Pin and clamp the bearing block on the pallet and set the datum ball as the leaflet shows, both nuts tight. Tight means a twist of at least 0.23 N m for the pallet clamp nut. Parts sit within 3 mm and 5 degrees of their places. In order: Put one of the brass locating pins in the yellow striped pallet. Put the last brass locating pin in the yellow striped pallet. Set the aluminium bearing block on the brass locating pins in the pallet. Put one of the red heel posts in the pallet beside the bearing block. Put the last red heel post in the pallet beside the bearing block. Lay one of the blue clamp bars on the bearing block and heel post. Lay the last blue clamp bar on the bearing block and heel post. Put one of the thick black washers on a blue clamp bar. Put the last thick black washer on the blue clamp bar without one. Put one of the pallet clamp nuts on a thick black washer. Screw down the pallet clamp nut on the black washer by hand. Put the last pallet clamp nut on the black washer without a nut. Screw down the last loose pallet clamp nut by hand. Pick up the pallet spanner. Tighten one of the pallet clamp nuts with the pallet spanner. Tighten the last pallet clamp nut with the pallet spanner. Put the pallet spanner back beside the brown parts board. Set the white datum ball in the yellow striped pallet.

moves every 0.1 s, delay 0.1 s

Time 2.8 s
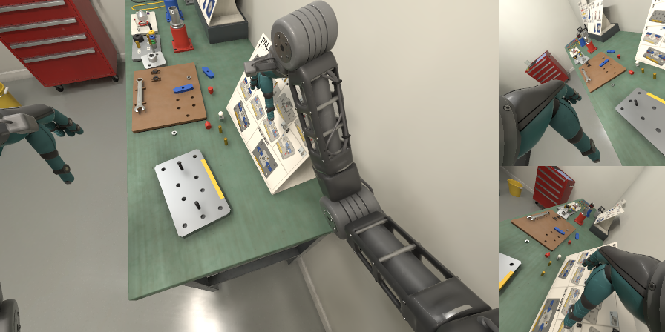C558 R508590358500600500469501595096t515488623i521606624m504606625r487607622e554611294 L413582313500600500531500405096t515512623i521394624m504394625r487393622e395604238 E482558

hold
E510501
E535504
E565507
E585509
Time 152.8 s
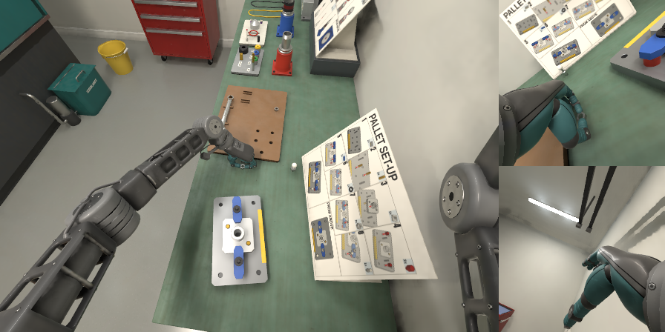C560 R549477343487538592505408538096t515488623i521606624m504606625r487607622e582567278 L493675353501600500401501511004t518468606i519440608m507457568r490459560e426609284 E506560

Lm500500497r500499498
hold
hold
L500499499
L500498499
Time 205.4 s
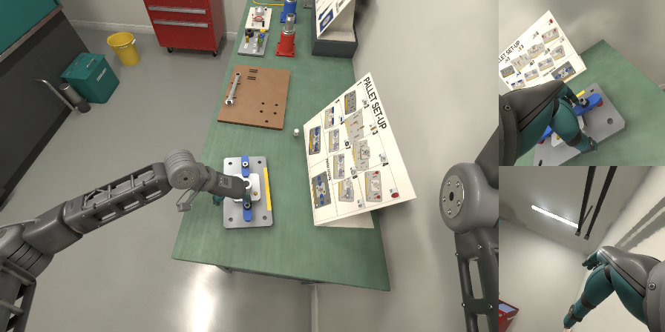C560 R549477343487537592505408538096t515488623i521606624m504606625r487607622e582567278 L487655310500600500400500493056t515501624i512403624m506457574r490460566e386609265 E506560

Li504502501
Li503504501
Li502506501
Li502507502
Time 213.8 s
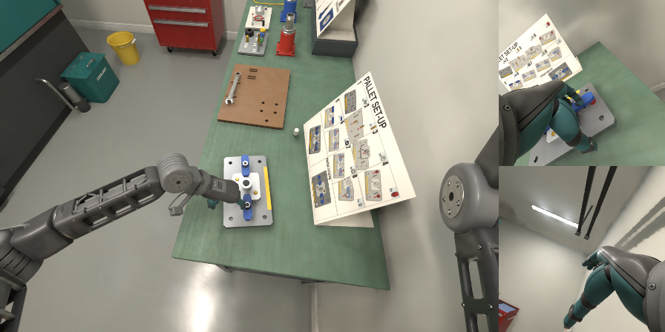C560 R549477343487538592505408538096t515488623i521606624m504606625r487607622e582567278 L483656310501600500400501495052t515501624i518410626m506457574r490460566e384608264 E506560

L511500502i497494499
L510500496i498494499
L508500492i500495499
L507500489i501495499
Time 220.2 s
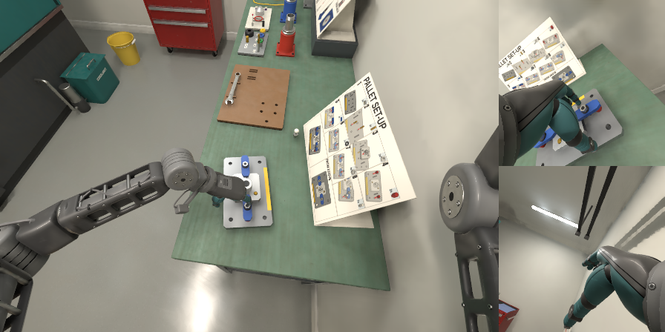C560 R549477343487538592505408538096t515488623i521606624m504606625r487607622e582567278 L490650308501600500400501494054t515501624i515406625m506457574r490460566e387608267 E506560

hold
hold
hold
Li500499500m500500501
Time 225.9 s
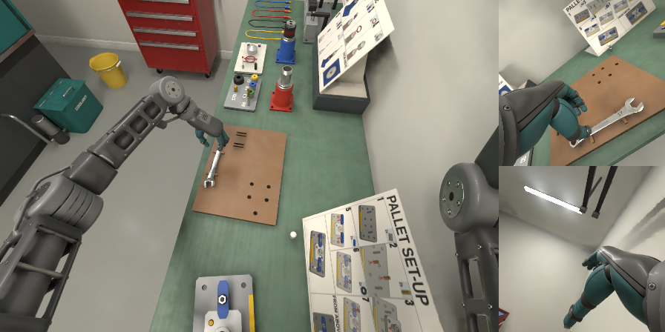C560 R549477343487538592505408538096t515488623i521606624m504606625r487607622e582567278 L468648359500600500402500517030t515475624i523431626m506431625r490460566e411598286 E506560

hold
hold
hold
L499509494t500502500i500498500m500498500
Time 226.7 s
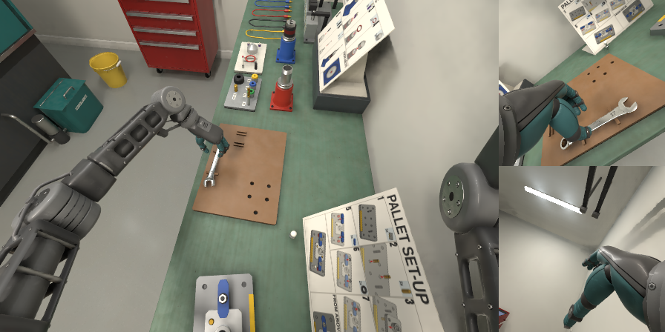C560 R549477343487538592505408538096t515488623i521606624m504606625r487607622e582567278 L467656355500600500402500517033t515477624i523429626m506429625r490460566e408603282 E506560

L500523497
L500517499
L500512500
hold
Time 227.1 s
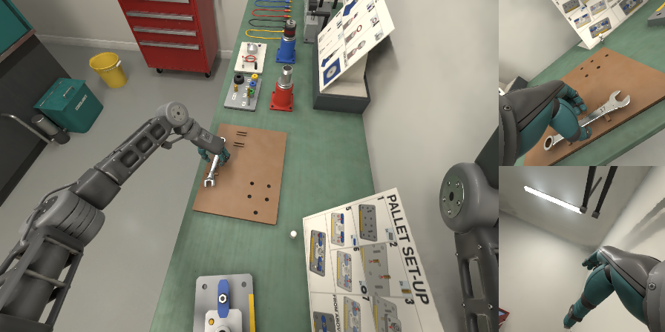C560 R549477343487538592505408538096t515488623i521606624m504606625r487607622e582567278 L467665354500600500402500517034t515477624i523429626m506429625r490460566e409606281 E506560

hold
hold
Lt500495500i500506500m500505500
hold
Lt500495500i500506500m500505500
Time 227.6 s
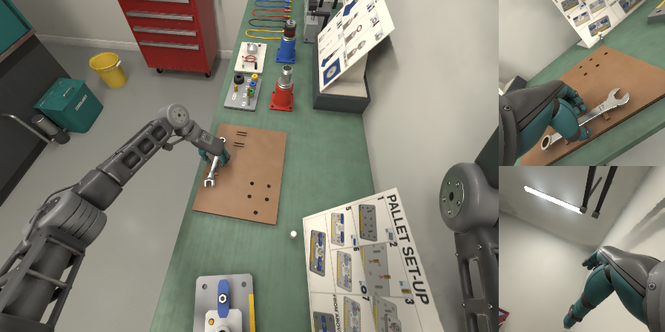C560 R549477343487538592505408538096t515488623i521606624m504606625r487607622e582567278 L467666354500600500402500517028t515475624i524432626m506431626r490460566e409606281 E506560

Lt500496500i500506500m500505500
Lt500496500i500506500m500505500
Lt500496500i500506500m500505500
Lt500496500i500502500m500506500
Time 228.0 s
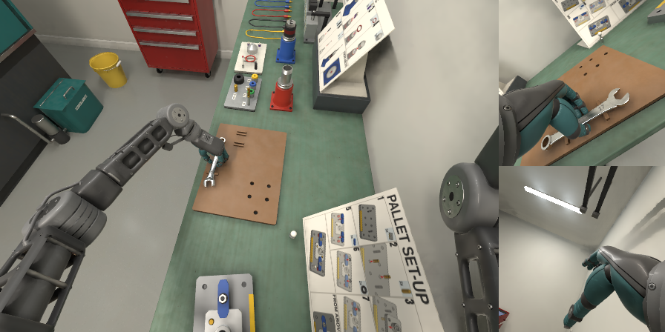C560 R549477343487538592505408538096t515488623i521606624m504606625r487607622e582567278 L467666354500600500402500517017t515470624i524439626m506438626r490460566e409606281 E506560

Lt500501500i500501499m500506500
L499501500t500492498i499507498m500504498r500500499
Lt501482494i498511496m500507495r500500497
Lt502474490i498513495m499509494
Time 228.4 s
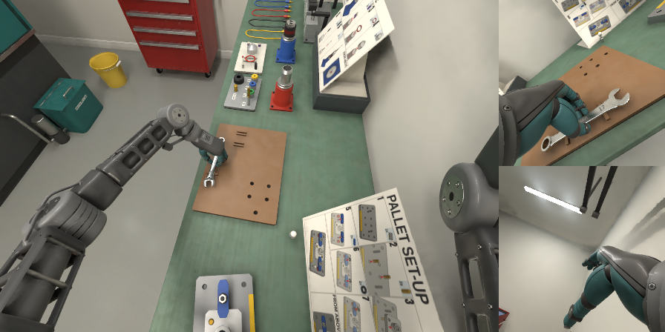C560 R549477343487538592505408538096t515488623i521606624m504606625r487607622e582567278 L467666354500600500402500517014t515469624i524441626m506441626r490460565e409606281 E506560

Lr500500497
Lt503476491i498513495m499510495r500500497
hold
Lr500500497
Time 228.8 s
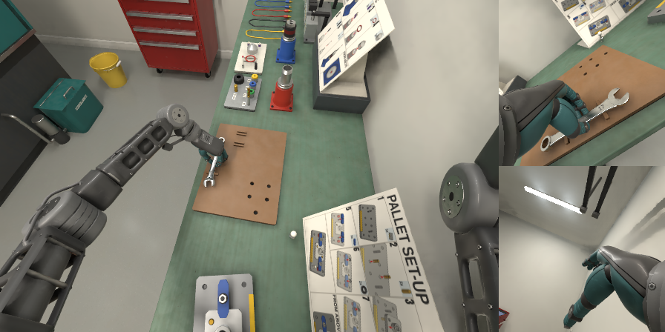C560 R549477343487538592505408538096t515488623i521606624m504606625r487607622e582567278 L467666354500600500402500517012t515468624i524441625m505441625r490460561e409606281 E506560

hold
Lr500499497
L500499500
L500496500
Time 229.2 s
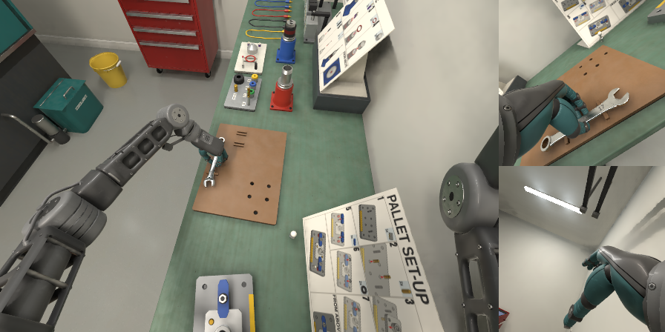C560 R549477343487538592505408538096t515488623i521606624m504606625r487607622e582567278 L467666354500600500402500517012t515468624i524441625m505441625r490459558e409606281 E506560

L500493500r500499499
L500489501
L501485500
L502481498m500510496r500499499
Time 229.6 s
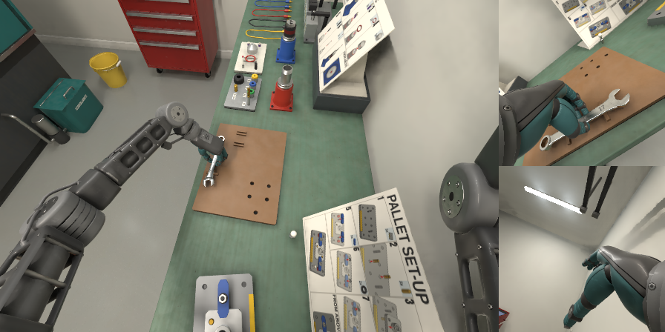C560 R549477343487538592505408538096t515488623i521606624m504606625r487607622e582567278 L467663354500600500402500517012t515468624i524441625m505441625r490458557e408605281 E506560

L504476493
L508471486e483493496
L514471476e480494494
L519475467e480498491
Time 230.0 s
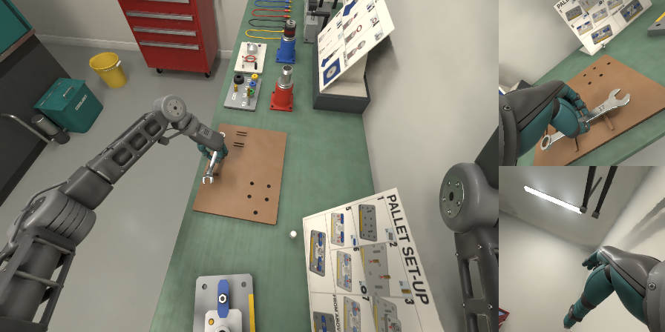C560 R549477343487538592505408538096t515488623i521606624m504606625r487607622e582567278 L470652350500600500402500517012t515468624i524441625m506440625r490457556e402603280 E506560

L523483461e483502489
L525492458e486505489
L526498457e490507490
L526502457e492508491
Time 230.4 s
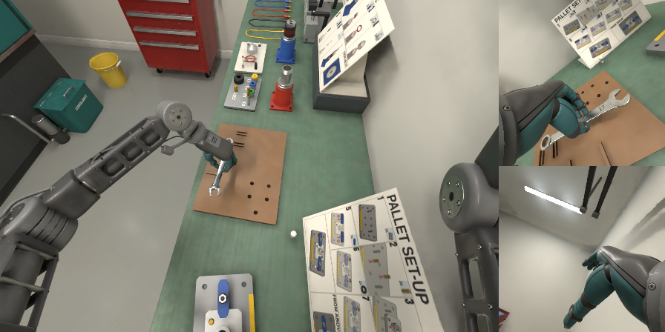C560 R549477343487538592505408538096t515488623i521606624m504606625r487607622e582567278 L479647333500600500402500517012t515468624i524441625m506440625r490457556e396604275 E506560

L525504460500500499500e495507492
L522507463e497507493
L516505473
L508503487
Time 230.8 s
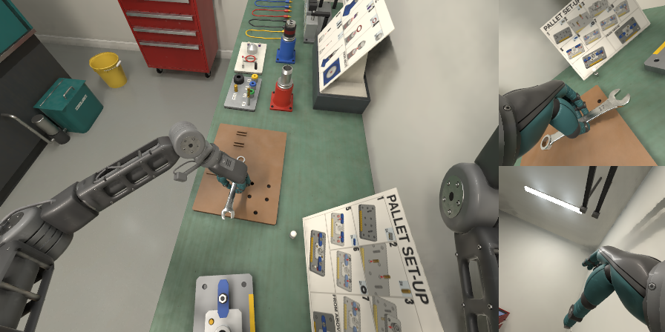C560 R549477343487538592505408538096t515488623i521606624m504606625r487607622e582567278 L489649317500600500402500517012t515468624i524441625m506440625r490457556e394607273 E506560

L502500498
hold
hold
B496500500
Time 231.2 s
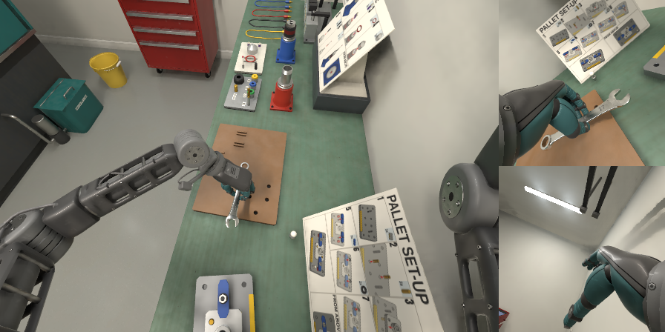C560 R549477343487538592505408538096t515488623i521606624m504606625r487607622e582567278 L491649315500600500402500517012t515468624i524441625m506440625r490457556e394608273 E506560

B485500500
B470501500
B455502500
B445502500
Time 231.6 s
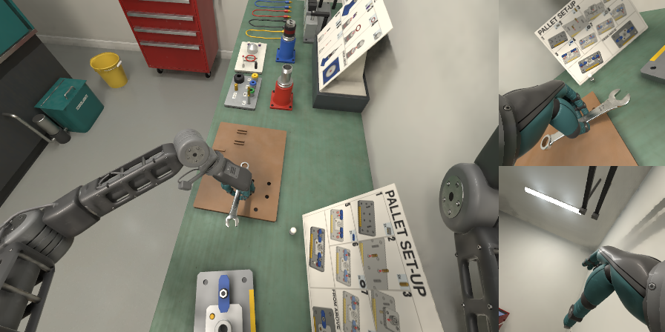C560 R549477343487537592505408538096t515488623i521606624m504606625r487607622e581567275 L491649316501600500402500517012t515468624i524441625m506440625r490457556e394608270 E506560

B441501500
B443501499
B450502499
B461502500
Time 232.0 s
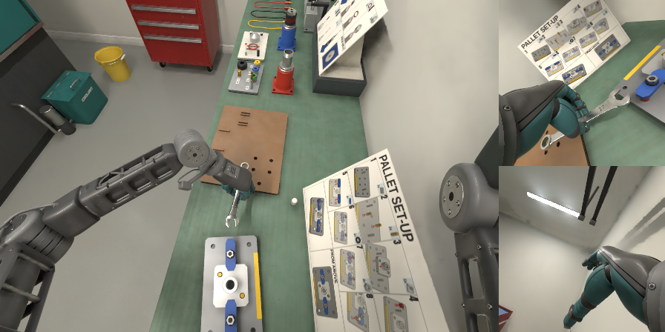C560 R549477343487538592505408539096t515488623i521606624m504606625r487607622e581567275 L491649315500600500402500517012t515468624i524441625m506440625r490457556e394608270 E506560

B476500500
hold
hold
hold
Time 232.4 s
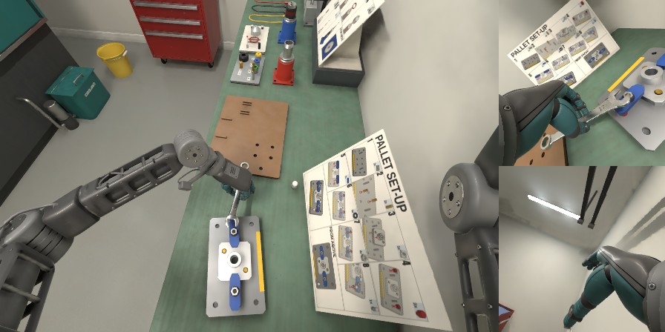C560 R549477343487538592505408538096t515488623i521606624m504606625r487607622e581567278 L491649315501600500402501517012t515468624i524441625m506440625r490457556e394608273 E506560

hold
hold
hold
hold
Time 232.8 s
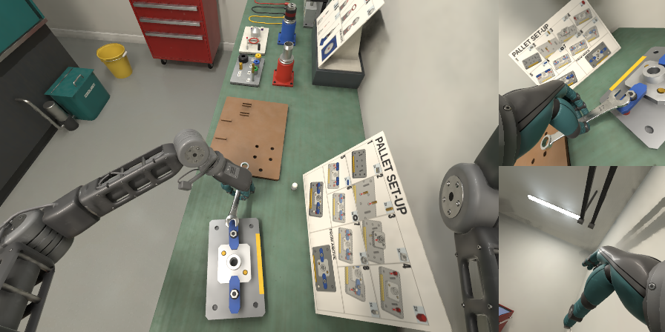C560 R549477343487538592505408538096t515488623i521606624m504606625r487607622e582567278 L491649315500600500402500517012t515468624i524441625m506440625r490457556e394608273 E506560

L499507499
L499514499
L499512499
hold
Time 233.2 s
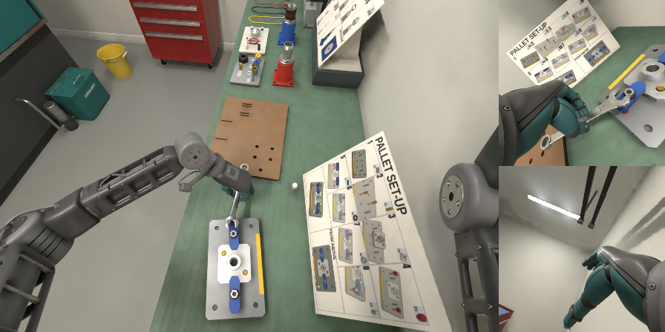C560 R549477343487538592505408538096t515488623i521606624m504606625r487607622e582567278 L490653315500600500402500517012t515468624i524441625m506440625r490457556e394609272 E506560

L500499500500501500500
L500499500
hold
hold
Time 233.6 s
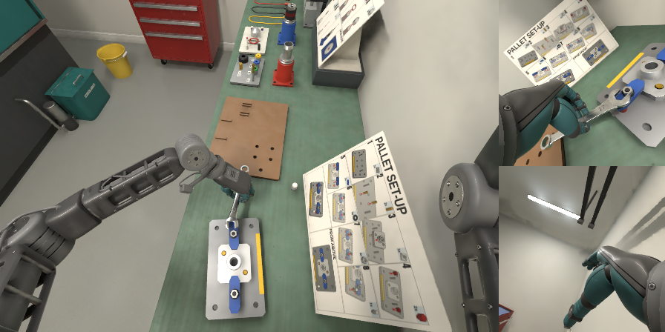C560 R549477343487538592505408538096t515488623i521606624m504606625r487607622e582567278 L490653315500600500402500518012t515468624i524441625m506440625r490457556e394609272 E506560

hold
L500499501
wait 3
L500501500499499500500
L501503500499499499500
L501505500
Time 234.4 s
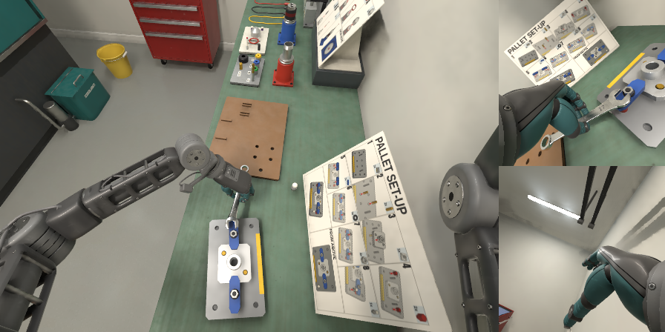C560 R549477343487538592505408538096t515488623i521606624m504606625r487607622e582567278 L490654315501600499402501517012t515468624i524441625m506440625r490457556e394609272 E506560

L501505500500499499500
L501505499
L500504497
L500503495
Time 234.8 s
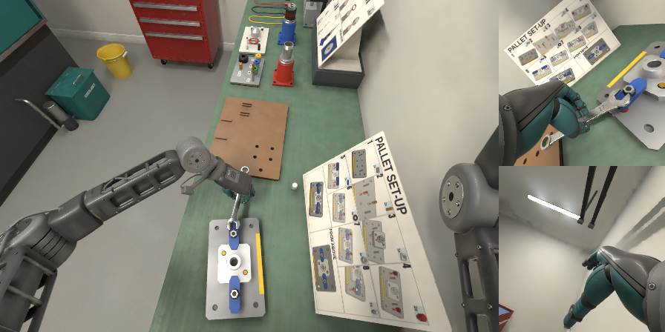C560 R549477343487538592505408538096t515488623i521606624m504606625r487607622e582567278 L491656315502600499401502517012t515468624i524441625m506440625r490457556e394610271 E506560

L500501495
L501500495
L501499494
L500500494
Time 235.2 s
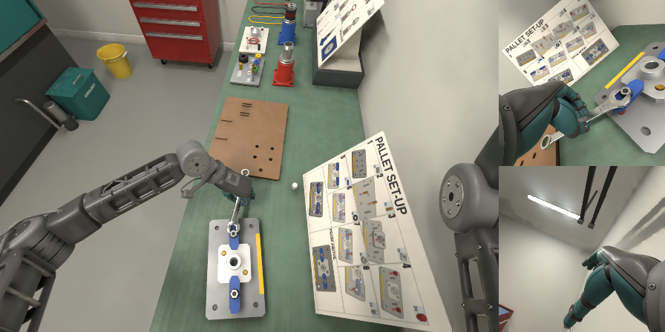C560 R549477343487538592505408538096t515488623i521606624m504606625r487607622e582567278 L491656312502600499401502517012t515468624i524441625m506440625r490457556e393611270 E506560

L500500494
L500500494
L501499494
L500500495t504476491
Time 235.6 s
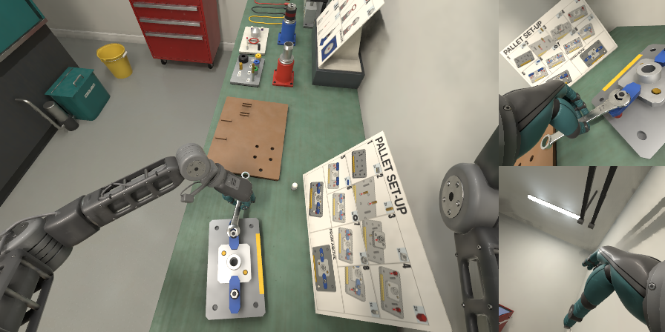C560 R549477343487538592505408538096t515488623i521606624m504606625r487607622e582567278 L491656310502600499401502517012t515468624i524441625m506440625r490457556e392611269 E506560

hold
hold
hold
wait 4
L502500499500503500500
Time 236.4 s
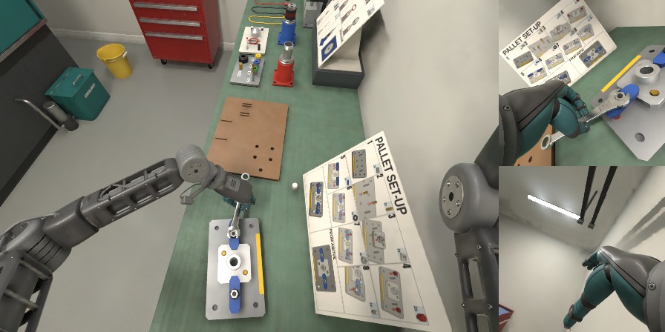C560 R549477343487538592505408538096t515488623i521606624m504606625r487607622e582567278 L491656309502600499401502517012t515468624i524441625m506440625r490457556e392611269 E506560

L504500498500506500500
L507500498500509500500
L508500497500511500500
L510500496500513500500
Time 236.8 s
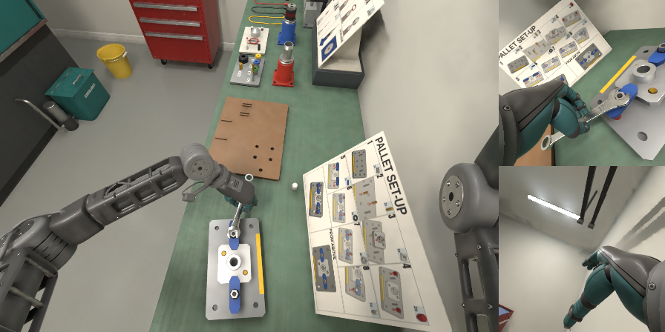C560 R549477343487538592505408538096t515488623i521606624m504606625r487607622e582567278 L494657309502600499404502528012t515468624i524441625m506440625r490457556e396611271 E506560

L509500496500513500500
L509500496500513500500
L508499495499513500500
L508499495500513500500
